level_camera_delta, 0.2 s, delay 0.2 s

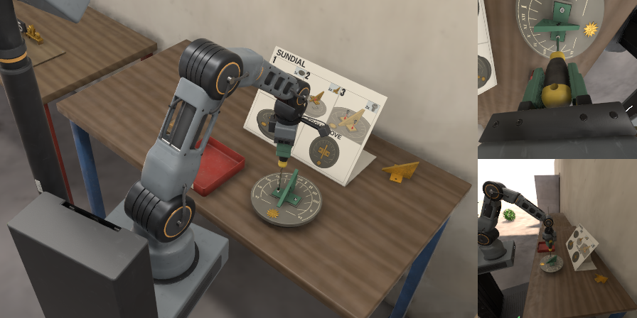R 153 924 1069, 0 100 0, -22 0 -98, 31. Base. Camera 1982, 2 67 74, 100 -3 0

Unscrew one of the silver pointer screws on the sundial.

R498502503500388500469 B500500500
